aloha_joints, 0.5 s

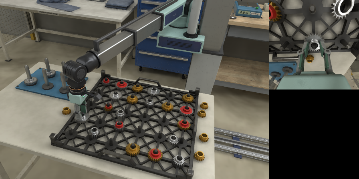R joints -70 85 219 225 0 -86 70, 361 845 46, 0 0 -100, 0 100 0, 35. Torso joints 655. Base. Camera -51 1482 736, 20 -77 -60, -96 -28 4
[-1.217, 1.491, 0.219, 0.225, 0.002, -1.494, 1.218, 0.37, 0.655, 0.000, 0.000, 0.000]

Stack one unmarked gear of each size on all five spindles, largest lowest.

[-1.217, 1.512, 0.218, 0.224, 0.004, -1.515, 1.218, 0.16, 0.655, 0.000, 0.000, 0.000]
